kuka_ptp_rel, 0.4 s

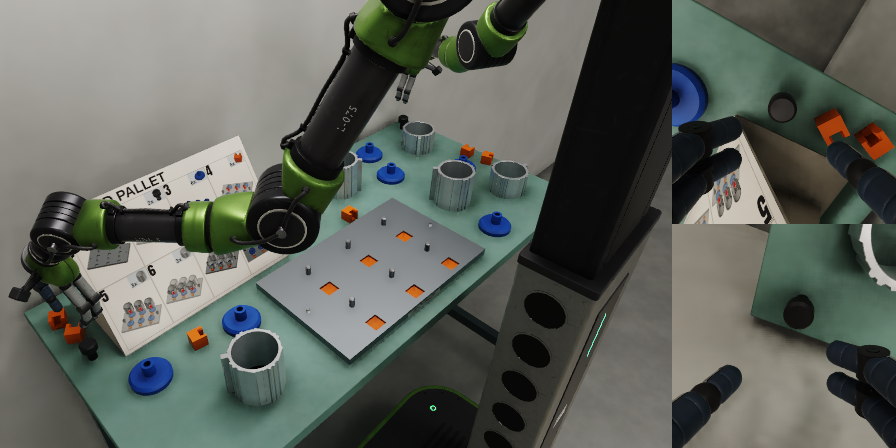R joints 29 32 46 -40 -36 -112, 656 -579 132, 27 -10 -96, -34 92 -19, 56, tips 0 -37 145, 12 36 147, -12 36 147. L joints 39 20 69 16 -52 155, 541 566 132, 0 0 -100, 94 34 0, 56, tips 0 37 146, 12 -35 147, -12 -35 147. Torso joints 816. Base. Camera -265 731 864, 53 -57 -62, -73 -68 0

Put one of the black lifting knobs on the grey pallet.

R: PTP_REL {A1 0.00, A2 0.27, A3 -1.01, A4 -0.62, A5 0.56, A6 0.77}
R: GRIP(55.5)
L: PTP_REL {A1 -0.08, A2 0.08, A3 -0.59, A4 0.04, A5 0.51, A6 -0.08}
L: GRIP(56.0)
SET_torso({t1 -10.1})
